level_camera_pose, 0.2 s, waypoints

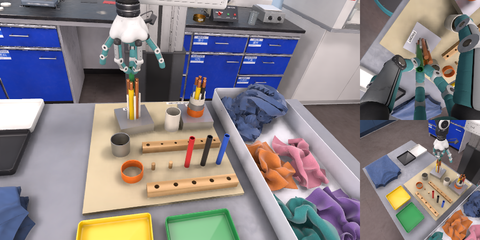R -108 328 626, 3 100 0, 4 0 -100, 11, tips 0 -13 147, 89 -29 145, 8 11 147, -8 12 146, -89 -29 145. Camera 548, 7 63 77, 99 -11 0
R473582406503600500504500400011t500500500i500500500m500500500r500500500l500500500

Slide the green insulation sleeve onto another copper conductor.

R473585407502600500504500400000t500507496m496494497r504495497
